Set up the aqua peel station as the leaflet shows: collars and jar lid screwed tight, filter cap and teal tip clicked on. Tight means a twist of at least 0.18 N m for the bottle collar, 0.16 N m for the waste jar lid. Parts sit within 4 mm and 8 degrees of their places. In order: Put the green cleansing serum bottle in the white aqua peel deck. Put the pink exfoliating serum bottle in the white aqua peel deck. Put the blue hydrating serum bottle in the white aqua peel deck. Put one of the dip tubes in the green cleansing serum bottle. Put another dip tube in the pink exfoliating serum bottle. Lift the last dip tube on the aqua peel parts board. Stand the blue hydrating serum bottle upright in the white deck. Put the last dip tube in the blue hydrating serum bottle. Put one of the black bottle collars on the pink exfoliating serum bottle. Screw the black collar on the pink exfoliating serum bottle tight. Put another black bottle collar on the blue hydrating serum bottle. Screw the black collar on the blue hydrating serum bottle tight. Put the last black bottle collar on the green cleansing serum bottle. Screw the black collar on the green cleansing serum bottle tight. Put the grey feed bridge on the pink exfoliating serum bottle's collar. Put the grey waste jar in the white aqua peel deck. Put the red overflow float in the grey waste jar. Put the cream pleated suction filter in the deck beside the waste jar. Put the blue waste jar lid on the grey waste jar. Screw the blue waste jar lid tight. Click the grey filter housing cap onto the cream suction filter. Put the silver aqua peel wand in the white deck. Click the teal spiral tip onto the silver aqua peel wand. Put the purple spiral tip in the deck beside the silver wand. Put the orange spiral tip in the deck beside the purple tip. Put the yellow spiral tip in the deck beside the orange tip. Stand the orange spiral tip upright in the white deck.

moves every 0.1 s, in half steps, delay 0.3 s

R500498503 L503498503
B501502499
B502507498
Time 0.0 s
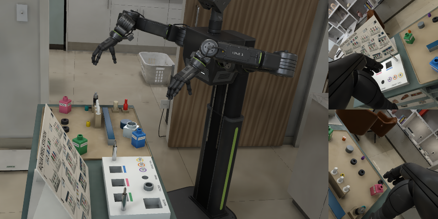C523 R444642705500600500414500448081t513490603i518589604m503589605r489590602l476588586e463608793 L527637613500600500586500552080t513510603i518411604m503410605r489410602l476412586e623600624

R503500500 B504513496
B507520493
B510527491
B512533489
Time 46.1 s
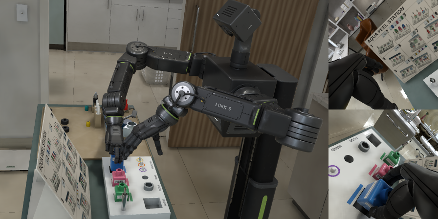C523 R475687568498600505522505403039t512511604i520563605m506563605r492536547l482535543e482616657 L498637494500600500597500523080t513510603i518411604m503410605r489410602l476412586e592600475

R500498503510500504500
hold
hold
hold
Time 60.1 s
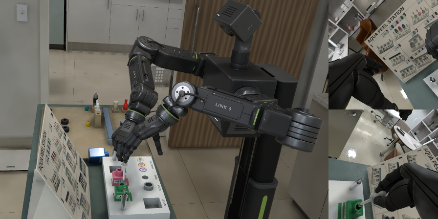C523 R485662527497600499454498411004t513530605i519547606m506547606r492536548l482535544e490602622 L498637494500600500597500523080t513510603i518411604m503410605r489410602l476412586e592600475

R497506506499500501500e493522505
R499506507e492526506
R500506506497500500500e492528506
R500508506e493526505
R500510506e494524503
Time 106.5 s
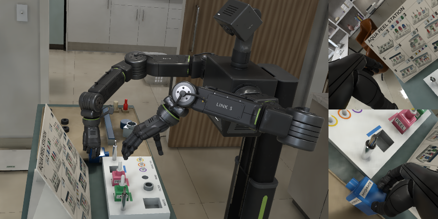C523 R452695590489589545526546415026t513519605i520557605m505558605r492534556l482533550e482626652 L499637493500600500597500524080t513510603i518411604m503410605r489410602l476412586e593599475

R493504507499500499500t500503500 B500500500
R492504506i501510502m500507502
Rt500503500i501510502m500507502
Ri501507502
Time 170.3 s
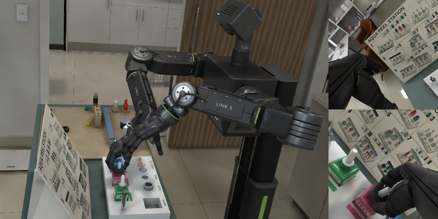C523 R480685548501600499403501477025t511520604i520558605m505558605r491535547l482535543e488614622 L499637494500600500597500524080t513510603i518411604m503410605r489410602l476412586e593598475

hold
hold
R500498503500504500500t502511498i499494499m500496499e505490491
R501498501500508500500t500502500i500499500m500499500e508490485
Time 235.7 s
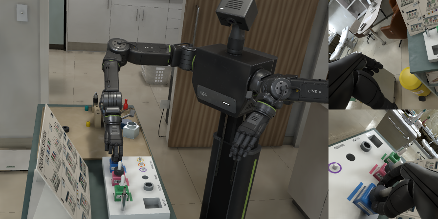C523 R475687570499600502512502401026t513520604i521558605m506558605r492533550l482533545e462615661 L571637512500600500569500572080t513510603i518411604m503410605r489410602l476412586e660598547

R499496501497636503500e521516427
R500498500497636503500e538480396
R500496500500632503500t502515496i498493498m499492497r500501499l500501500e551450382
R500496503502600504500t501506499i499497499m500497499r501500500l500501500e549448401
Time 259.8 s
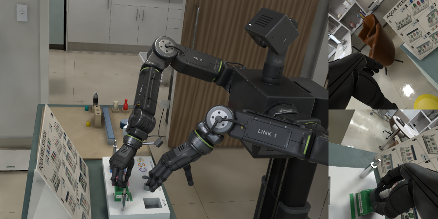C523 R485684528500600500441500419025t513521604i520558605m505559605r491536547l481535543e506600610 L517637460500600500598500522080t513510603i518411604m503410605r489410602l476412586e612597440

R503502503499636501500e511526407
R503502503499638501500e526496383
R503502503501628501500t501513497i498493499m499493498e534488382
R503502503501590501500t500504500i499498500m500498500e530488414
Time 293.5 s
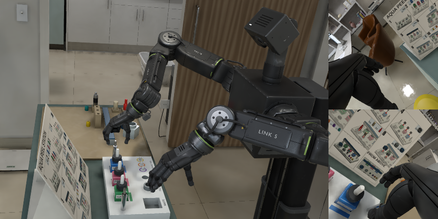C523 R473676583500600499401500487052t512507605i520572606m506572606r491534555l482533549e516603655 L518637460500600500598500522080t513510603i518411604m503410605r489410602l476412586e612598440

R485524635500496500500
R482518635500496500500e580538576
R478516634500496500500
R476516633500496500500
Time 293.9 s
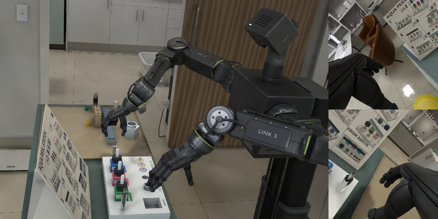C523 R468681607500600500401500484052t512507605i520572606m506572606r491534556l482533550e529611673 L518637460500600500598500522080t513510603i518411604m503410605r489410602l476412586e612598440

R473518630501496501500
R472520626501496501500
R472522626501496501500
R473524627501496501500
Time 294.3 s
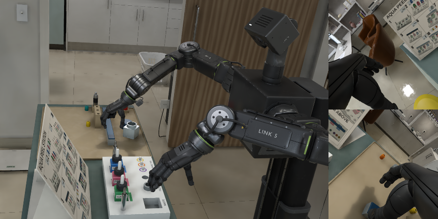C523 R464684630500600500402500481052t512507605i520572606m506572606r491534556l482533550e541617682 L518637460500600500598500522080t513510603i518411604m503410605r489410602l476412586e612598440

R476526619501496501500
R479528606
R486530574501498501500
R493530543
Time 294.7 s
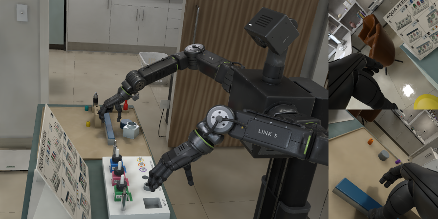C523 R459688652500600500402500478052t512507605i520572606m506572606r491534556l482533550e546619685 L518637460500600500598500522080t513510603i518411604m503410605r489410602l476412586e612598440

R498522517
hold
hold
hold
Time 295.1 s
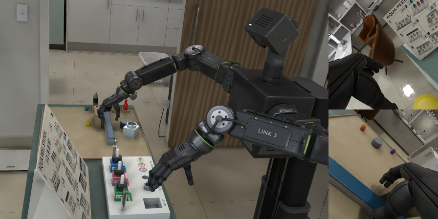C523 R457694662500600500403500478052t512507605i520572606m506572606r491534556l482533550e546620685 L518637461500600500598500522080t513510603i518411604m503410605r489410602l476412586e612598440

hold
hold
R503498497
hold
R503498497
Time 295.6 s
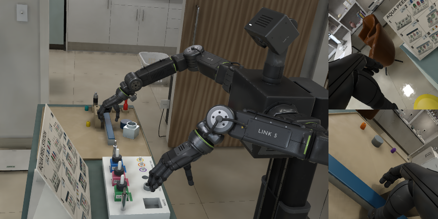C523 R457694662500600500403500478052t512507605i520572606m506572606r491534556l482533550e546620685 L518637461500600500598500522080t513510603i518411604m503410605r489410602l476412586e612598440

hold
hold
R501508499
R500520497
R500530497
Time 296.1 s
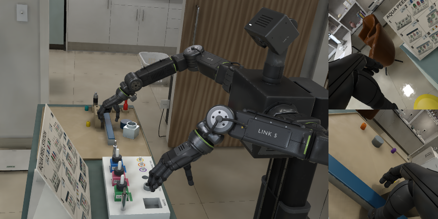C523 R457694662500600500403500478052t512507605i520572606m506572606r491534556l482533550e546620685 L518637460500600500598500522080t513510603i518411604m503410605r489410602l476412586e612598440

R500536497
R500532497
R500526500t500502500i500498500m500497500
R503516500t500508500i500492500m500491500
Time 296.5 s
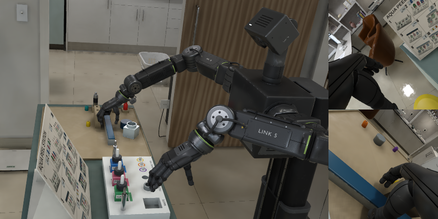C523 R457699661500600500403500478052t512507605i520572606m506572606r491534556l482533550e544621684 L518637460500600500598500522080t513510603i518411604m503410605r489410602l476412586e612598440

Rt500511500i500489500m500488500
Rt500511500i500488500m500487500
Rt500511500i500489500m500494500
Rt500506500i500494500m500494500
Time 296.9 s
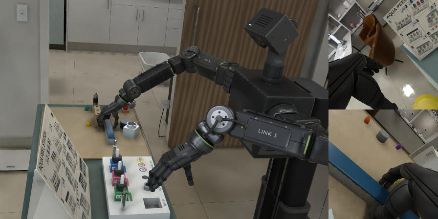C523 R456702661500600500403500478038t513514605i520564606m506563606r491534556l482533550e542622683 L518637460500600500598500522080t513510603i518411604m503410605r489410602l476412586e612598440

Rt501505499i499497499m499496499
Rt502518494i498491497m499490496r500500498l500500498
R503498500t503530487i498485494m499485492
R503488500t504533486i498484494m499483492r500500497l501500498
R501478499t504534486i498482494m499482492l501501498
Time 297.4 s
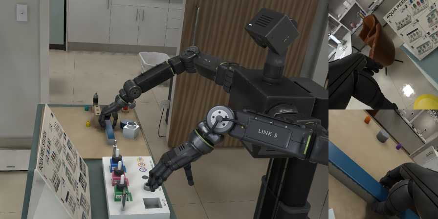C523 R456703661500600500403500478024t513520605i520556605m505556606r491534555l482533550e542622683 L518637460500600500598500522080t513510603i518411604m503410605r489410602l476412586e612598440

R500466497r500500498
R500464497t504534485r500500498l500500498
R501472499r500500498l500500498
Rt504533486i497484494r500500498
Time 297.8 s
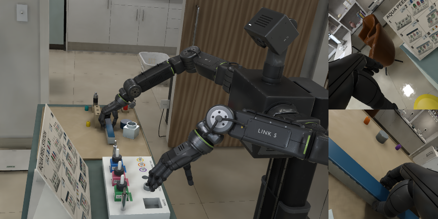C523 R456700661500600500403500478022t513520604i520555605m505555605r491534552l482534547e543621683 L518637461500600500598500522080t513510603i518411604m503410605r489410602l476412586e612598440

hold
Rt503531487m500484492r500501498l500501498
R503496500t503530488i499484495m500484493
R503494500i499485495r500501498
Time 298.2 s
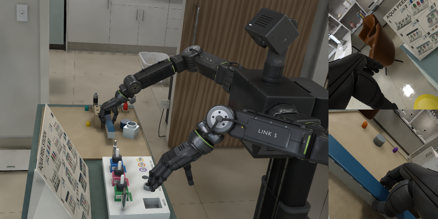C523 R456697661500600500403500478022t513521604i519555605m505555605r492534550l482534545e544621684 L518637461500600500598500522080t513510603i518411604m503410605r489410602l476412586e612598440

R503480500l500501499
R503462500t503528489i498486495m498485493r500501499
R506438497t502527490i498487496
R509422487t502526491
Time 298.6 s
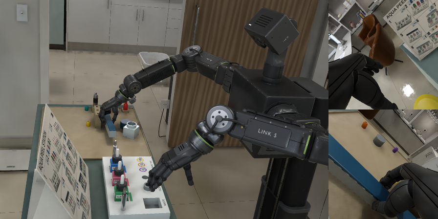C523 R456696661500600500403500478022t512521604i520555605m507555606r492535548l482535543e544621684 L518637461500600500598500522080t513510603i518411604m503410605r489410602l476412586e612598440

R522422458t503525491i497488496m498486494
R534432431
R541444408503500500500i498488496
R545454395t503528490i499486496m499485493
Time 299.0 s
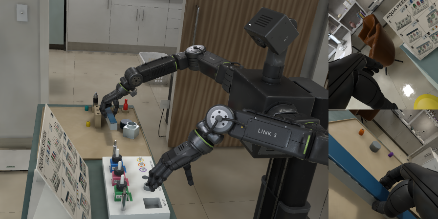C523 R458684658500600500403500478022t512520604i520555605m506556606r492536547l482535543e549619686 L518637461500600500598500522080t513510603i518411604m503410605r489410602l476412586e612598440

R542462389t503530488i499484495m499484492e484488491
R540468388503498500500t503531488m500483492e472484486
R539472386t503530488m500484492e462478479
R539474384t502529489i497485495
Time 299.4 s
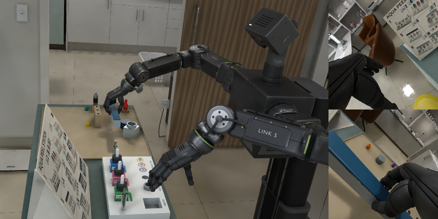C523 R465676641500600502402500478022t513521604i520555606m504555606r492536547l482536543e549618687 L518637460500600500598500522080t513510603i518411604m503410605r489410602l476412586e612597440

R534476382503500500500
R531478380t502527490i497487495m499485493
R529478380
R529476380501500501500i499486495
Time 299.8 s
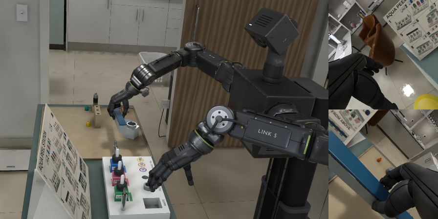C523 R471672621499600503403500477022t512521604i520555605m505555606r492536547l482536543e542615683 L518637460500600500598500522080t513510603i518411604m503410605r489410602l476412586e612598440

R530476381t503530488i499484495m500484492e423470427
R529480383503500500500t503533486i498483494m500482491e423468419
R526482380e424468406
R521484379t503532487i498484495e427470396
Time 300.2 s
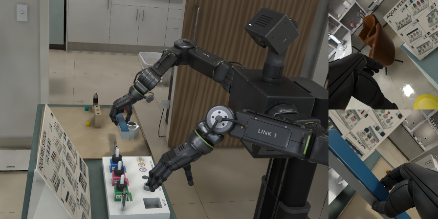C523 R475668600499600505403500478022t512521604i520555605m505555606r492536547l482536543e528610672 L517637460500600500598500522080t513510603i518411604m503410605r489410602l476412586e612598440

R520484377501498501500e437452385
R517484377t503530488i498485495m499483492e448438374
R516484376501500501500t503529489i497486495m499484492e457440363
R514488375503500500500t503527490i497487495m499485493e468446357
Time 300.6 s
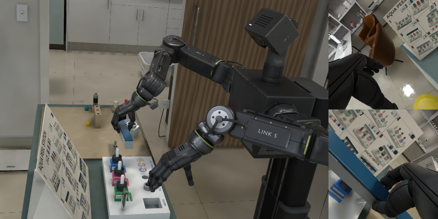C523 R479666578499600506403501477022t512521604i521555605m506555606r492536547l482536543e516604655 L518637460500600500598500522080t513510603i518411604m503410605r489410602l476412586e612598440

R511494375t503525491i498488496m499486493e477464359
R507500379501500501500e487474363
R503508399501500501500t503527490m499485493e496482380
R501514422t503529489i498486496e499496407
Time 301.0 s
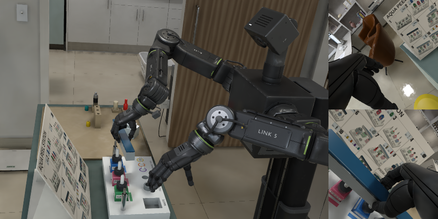C523 R481664556500600508403501477022t512520604i520555605m506555606r492536547l482536543e509594630 L518637460500600500598500522080t513510603i518411604m503410605r489410602l476412586e612598440

R501520455t504530488i498486495m499484492e497508443
R502524483e496514472
hold
R500508506
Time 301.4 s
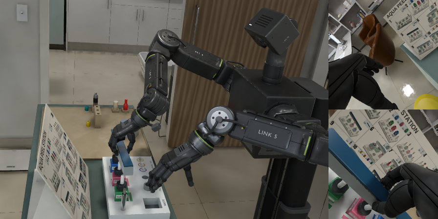C523 R481667540499600509403502478022t512520604i520555605m506555606r492536547l482536543e508593613 L518637460500600500598500522080t513510603i518411604m503410605r489410602l476412586e612598440

hold
hold
hold
hold
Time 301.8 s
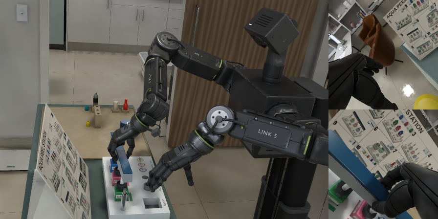C523 R481669540499600509403501477022t512520604i520555605m506555606r492536547l482536543e508594612 L518637460500600500598500522080t513510603i518411604m503410605r489410602l476412586e612598440

hold
R502498504
R502498507
hold
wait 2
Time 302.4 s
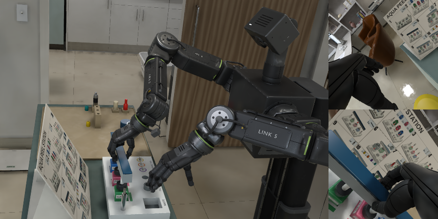C523 R481669540499600509403501477022t512520604i520555605m506555606r492536547l482536543e508594612 L518637460500600500598500522080t513510603i518411604m503410605r489410602l476412586e612598440

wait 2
R501500501503500503500
R503504503507502504500
R503508503509502502500
R501508501509504502500
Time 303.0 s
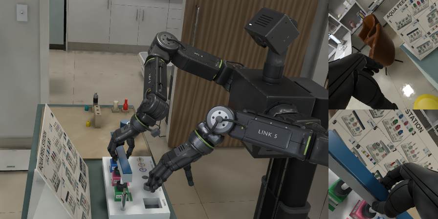C523 R481669541499600509403501477022t512520604i520555605m506555606r492536547l482536543e508594612 L518637460500600500598500522080t513510603i518411604m503410605r489410602l476412586e612598440

R501508501509502502500
R501506501510502504500
R503504503
hold
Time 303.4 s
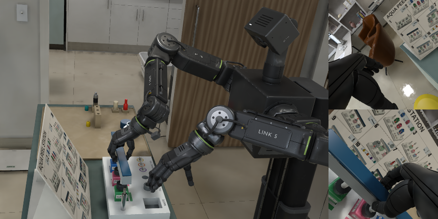C523 R481671541498599514402500479022t512520604i520555605m506555606r492536547l482536543e508595609 L518637460500600500598500522080t513510603i518411604m503410605r489410602l476412586e612598440

hold
hold
Rt503531487m499483491
hold
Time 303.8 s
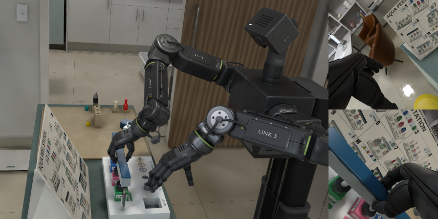C523 R481672541496598517402500480022t513520604i520555605m506555606r492536547l482536543e508595607 L518637460500600500598500522080t513510603i518411604m503410605r489410602l476412586e612598440

R503502503503502500500
R503506503
R501508501504500501500
R501508501504500501500
R504508501504500501500t503530489m497483492
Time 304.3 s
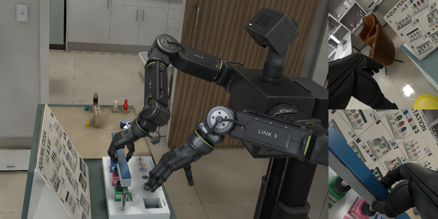C523 R481672541497598518402500480022t513520604i520555605m508555605r492536547l482536543e508595606 L518637460500600500598500522080t513510603i518411604m503410605r489410602l476412586e612598440

R504508501504500501500
R504510501504500501500
hold
Rt503529489i498488496m498484492
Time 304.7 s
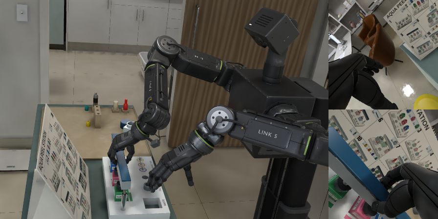C523 R481674541496598521402500480022t513520604i520555605m506555606r492536547l482536543e508596605 L518637460500600500598500522080t513510603i518411604m503410605r489410602l476412586e612598440

R503500503
Rt503528490m499485493
Rt504530489i499487496m500484492
Rt504531488i499486496m500483492
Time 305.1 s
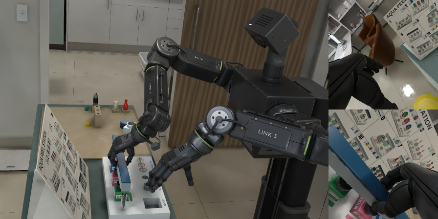C523 R481675541496597522402500480022t512520604i519555605m505555606r492536547l482535543e508597604 L518637460500600500598500522080t513510603i518411604m503410605r489410602l476412586e612598440

R501500501
R501504501503500500500t503530489
R501506501t503528490i498487496m497484492
R501508501t502526490i498488496m497485492
